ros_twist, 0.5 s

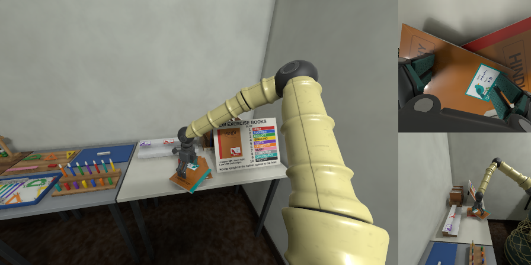R 701 -287 33, 0 0 -100, 55 -84 1, 112. Base. Head -29 28. Camera 129 -44 607, 77 -43 -47, -48 -88 0

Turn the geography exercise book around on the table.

twist: {linear: {x: -0.002, y: 0.014, z: 0.000}, angular: {x: -0.01, y: 0.00, z: 0.42}}
gripper: {position: 0.112}
cmd_vel: {linear: {x: 0.000, y: 0.000}, angular: {z: 0.000}}
head: {pan: 0.00, tilt: 0.00}
